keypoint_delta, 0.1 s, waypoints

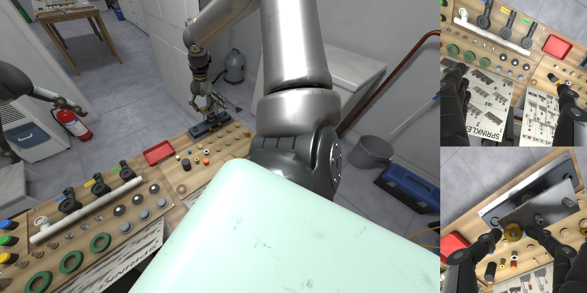R -79 484 608, -1 100 -1, 99 1 16, 34, tips 0 -27 145, 23 102 129, 0 25 146, -23 102 130. L -387 259 250, 0 100 0, 54 0 84, 126, tips 0 76 145, 23 -74 147, 0 -74 147, -23 -74 147. Camera 622, 0 79 62, 100 0 0

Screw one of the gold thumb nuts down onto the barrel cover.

R500501500510500502489500499t500507500i500500500m500495500r500500500 L500501500501499500501499500
